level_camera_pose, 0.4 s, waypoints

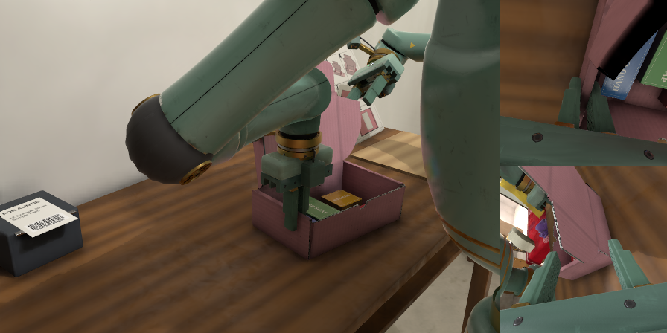R 219 294 1050, -52 43 -74, -54 51 67, 57. L 73 407 755, 0 100 0, 79 0 62, 9. Base. Camera 463, 0 38 92, 100 0 0
R555574512448543426446551567057 L518602439500600500579500562009 B500500500

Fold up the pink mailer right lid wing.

R556572510442553438448534578049 L518603439500600500578500563000
